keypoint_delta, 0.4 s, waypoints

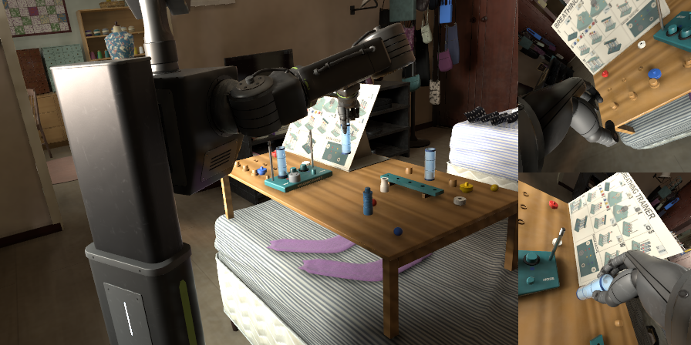R 236 319 1316, 0 100 0, 22 0 98, 21, tips 13 22 104, 21 55 105, 5 56 105, -8 35 48, -18 34 43. L -181 347 1480, 0 100 0, -79 0 -62, 24, tips 13 -14 90, 13 -64 91, 5 -37 62, -8 -34 56, -18 -33 50. Base. Camera 698, -3 31 95, 99 10 0

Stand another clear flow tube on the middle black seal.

R380485515504500514493500485t502522493i498488496m500489496r499501499l500501500 L500500500496500498503500503t500501500i500500500m500500500r500500500l500500500 B500500500
